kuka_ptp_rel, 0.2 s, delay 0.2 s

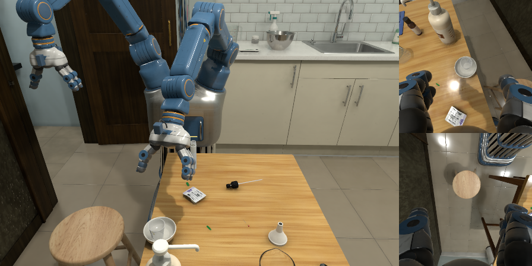R joints 3 16 -21 92 -14 66 -107, 432 -394 305, 0 0 -100, 0 100 0, 115, tips 0 -72 116, 15 70 117, -15 70 117. L joints -25 61 -18 71 -18 16 105, 705 -1 171, 61 -13 -78, -24 -97 -3, 104, tips 0 64 116, 15 -62 118, -15 -62 117. Torso joints 148. Camera 1264 104 579, -88 -2 -48, -3 100 0

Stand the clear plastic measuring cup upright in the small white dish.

END
